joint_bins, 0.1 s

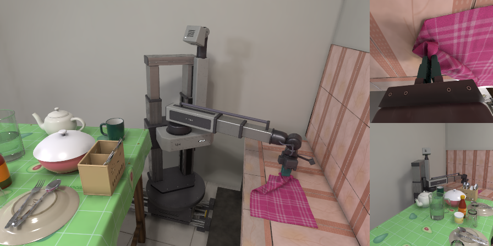R joints -40 121 121 0 -90 -22, 544 409 42, -1 0 -100, 88 -48 0, 6. Torso joints 355. Base. Camera 1224 -410 729, -85 32 -41, 35 94 3

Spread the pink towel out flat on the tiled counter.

126 124 125 128 128 130 16 128 128 128 128
